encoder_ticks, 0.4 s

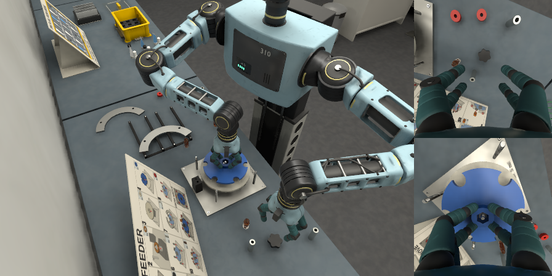R joints 77 7 -98 108 -105 85 150, 306 62 949, 1 0 -100, -68 74 0, 15, tips 19 -15 130, 19 15 130, -19 16 130, -19 -17 130. L joints 62 83 -70 123 83 -86 -50, 381 334 1000, 0 0 -100, 0 100 0, 60, tips 19 38 131, 19 -38 131, -19 -38 131, -19 38 131. Torso joints 778. Base. Camera 749 446 1753, -45 -48 -76, -72 70 -2
2926,2128,938,3273,849,3020,3750,15,19,-15,130,19,15,130,-19,16,130,-19,-17,130,2758,2993,1254,3451,2993,1074,1477,60,19,38,131,19,-38,131,-19,-38,131,-19,38,131,778,0,0,2048

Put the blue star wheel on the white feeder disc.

2916,2126,926,3265,835,3008,3749,1,17,-5,127,22,-3,121,-16,-4,121,-16,5,120,2758,2994,1254,3452,2993,1074,1478,60,19,39,131,19,-38,131,-19,-38,131,-19,38,131,778,0,0,2048
